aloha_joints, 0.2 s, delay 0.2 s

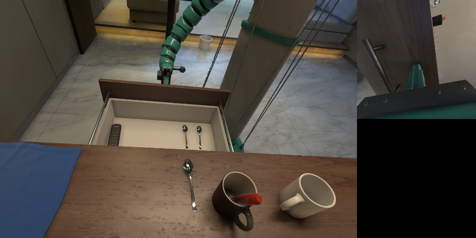R joints -15 -11 22 18 -9 19 -51, 383 -189 165, 69 70 -18, 12 13 98, 0. Torso joints 779. Camera 877 277 704, -55 -40 -73, -69 72 12
[-0.269, -0.200, 0.385, 0.306, -0.152, 0.327, -0.892, 0.00, 0.779]

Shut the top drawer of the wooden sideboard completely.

[-0.298, -0.191, 0.372, 0.314, -0.169, 0.304, -0.880, 0.00, 0.779]
